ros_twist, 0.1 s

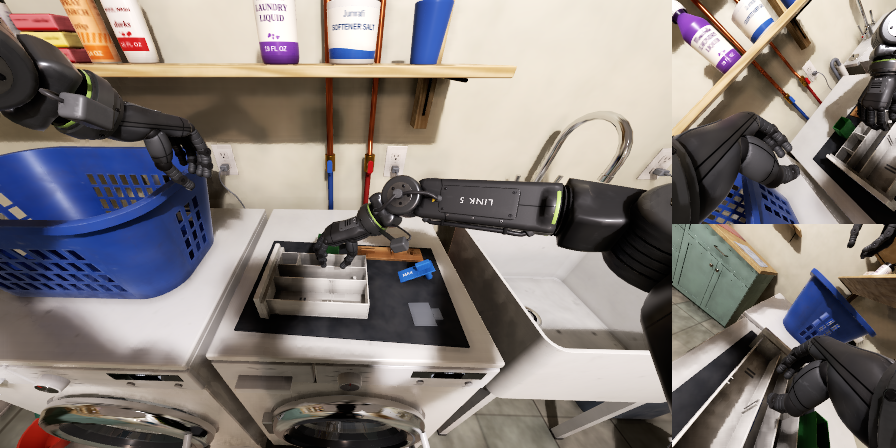R 474 60 128, -2 17 -98, -7 98 18, 28, tips 12 19 104, 18 59 106, 3 59 105, -10 60 102, -23 62 91. L 426 263 337, 19 -4 -98, -96 20 -19, 18, tips 13 -24 105, 18 -55 105, 4 -55 105, -10 -55 102, -23 -57 91. Base. Camera 140 12 480, 80 10 -59, 13 -99 0

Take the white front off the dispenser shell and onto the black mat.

right_twist: {linear: {x: 0.017, y: 0.238, z: 0.004}, angular: {x: -0.28, y: -0.02, z: -0.02}}
right_gripper: {position: 0.028}
right_thumb: {thumb_x: 0.000, thumb_y: 0.000, thumb_z: 0.000}
right_index: {index_x: 0.000, index_y: 0.000, index_z: 0.000}
right_middle: {middle_x: 0.000, middle_y: 0.000, middle_z: 0.000}
right_ring: {ring_x: 0.000, ring_y: 0.000, ring_z: 0.000}
right_little: {little_x: 0.000, little_y: 0.000, little_z: 0.000}
left_twist: {linear: {x: -0.001, y: 0.004, z: 0.000}, angular: {x: 0.00, y: 0.00, z: 0.00}}
left_gripper: {position: 0.018}
left_thumb: {thumb_x: 0.000, thumb_y: 0.000, thumb_z: 0.000}
left_index: {index_x: 0.000, index_y: 0.000, index_z: 0.000}
left_middle: {middle_x: 0.000, middle_y: 0.000, middle_z: 0.000}
left_ring: {ring_x: 0.000, ring_y: 0.000, ring_z: 0.000}
left_little: {little_x: 0.000, little_y: 0.000, little_z: 0.000}
cmd_vel: {linear: {x: 0.000, y: 0.000}, angular: {z: 0.00}}
